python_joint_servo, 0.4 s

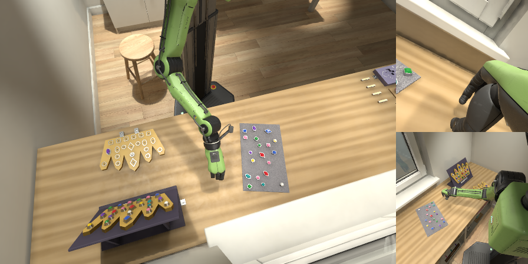R joints 1 32 78 -40 51, 510 -463 57, 22 -6 -97, 76 -61 21, 14, tips 15 26 124, 15 68 125, 6 43 74, -10 40 66. Torso joints 785. Base. Camera 579 -661 882, -29 30 -91, 71 71 0
arm.servo_j([0.024, 0.563, 1.361, -0.699, 0.889])
arm.gripper.move(0.014)
arm.move_thumb(0.015, 0.026, 0.124)
arm.move_index(0.015, 0.068, 0.125)
arm.move_middle(0.006, 0.043, 0.074)
arm.move_ring(-0.010, 0.040, 0.066)
torso.move(0.785)
base.move(0.000, 0.000, 0.000)

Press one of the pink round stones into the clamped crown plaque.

arm.servo_j([0.302, 0.388, 1.153, -0.784, 0.672])
arm.gripper.move(0.015)
arm.move_thumb(0.015, 0.027, 0.124)
arm.move_index(0.015, 0.067, 0.125)
arm.move_middle(0.007, 0.044, 0.074)
